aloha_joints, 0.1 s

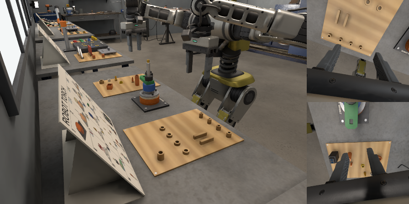R joints 105 34 -89 98 -76 98 145, 434 -118 1027, 0 1 -100, 98 19 1, 38. L joints 102 68 -84 117 102 -103 -120, 371 287 1010, 0 0 -100, 17 -99 0, 70. Torso joints 368. Base. Camera 814 836 1236, -40 -81 -44, -89 45 -2
[1.772, 1.187, -1.464, 2.037, 1.776, -1.794, -2.093, 0.63, 1.841, 0.589, -1.545, 1.718, -1.323, 1.703, 2.527, 0.35, 0.368, 0.000, 0.000, 0.000]

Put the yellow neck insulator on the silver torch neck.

[1.773, 1.187, -1.464, 2.038, 1.775, -1.794, -2.092, 0.63, 1.820, 0.744, -1.558, 1.752, -1.362, 1.716, 2.412, 0.35, 0.368, 0.000, 0.000, 0.000]
